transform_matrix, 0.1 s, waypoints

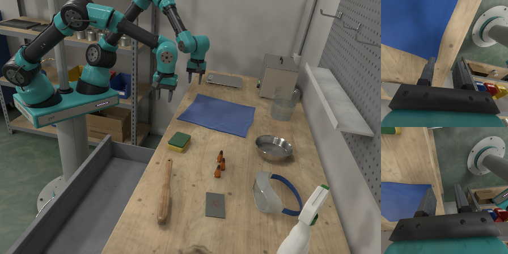R 648 136 1022, -1 0 -100, -80 -61 1, 40. L 553 430 1003, 0 0 -100, -79 -61 0, 40. Camera 1483 -630 1559, -56 65 -51, 71 70 10
right matrix: 0.606 -0.796 -0.011 0.648 -0.796 -0.606 0.000 0.136 -0.006 0.009 -1.000 1.022; gripper: 0.040
left matrix: 0.611 -0.791 0.004 0.553 -0.791 -0.611 -0.004 0.430 0.005 0.000 -1.000 1.003; gripper: 0.040

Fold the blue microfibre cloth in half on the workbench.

right matrix: 0.461 -0.887 -0.005 0.669 -0.887 -0.461 0.004 0.201 -0.006 0.003 -1.000 0.977
left matrix: 0.468 -0.884 -0.002 0.558 -0.884 -0.468 0.003 0.464 -0.004 0.000 -1.000 0.967
